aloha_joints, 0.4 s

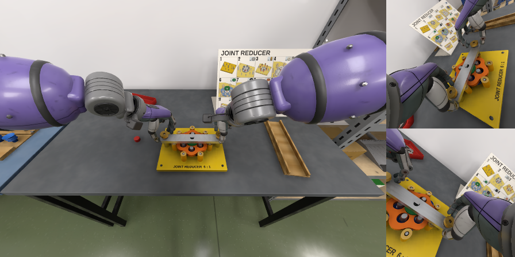R joints 146 38 -123 127 57 -65 98, 488 -94 85, 0 -1 -100, 100 2 0, 40, tips 15 19 125, 23 74 125, 7 75 125, -10 40 66. L joints 135 53 -112 122 70 -46 38, 488 103 83, -1 1 -100, -77 63 1, 41, tips 15 -19 124, 24 -74 125, 6 -74 125, -10 -40 66. Torso joints 386. Base. Head 0 45. Camera 182 0 418, 71 0 -71, 0 -100 0
[2.354, 0.924, -1.955, 2.121, 1.229, -0.800, 0.670, 0.42, 0.015, -0.019, 0.124, 0.024, -0.074, 0.125, 0.006, -0.074, 0.125, -0.010, -0.040, 0.066, 2.545, 0.662, -2.153, 2.211, 0.991, -1.126, 1.702, 0.42, 0.015, 0.019, 0.125, 0.023, 0.074, 0.125, 0.007, 0.075, 0.125, -0.010, 0.040, 0.066, 0.386, 0.000, 0.000, 0.000, -0.001, 0.785]

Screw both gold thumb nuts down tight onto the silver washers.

[2.305, 0.794, -1.885, 2.218, 0.936, -1.257, 1.516, 0.43, 0.015, -0.019, 0.124, 0.023, -0.075, 0.125, 0.006, -0.075, 0.125, -0.010, -0.040, 0.065, 2.595, 0.799, -2.252, 2.131, 1.190, -0.642, 0.887, 0.42, 0.015, 0.018, 0.124, 0.023, 0.074, 0.125, 0.006, 0.075, 0.125, -0.010, 0.040, 0.065, 0.386, 0.000, 0.000, 0.000, 0.001, 0.784]
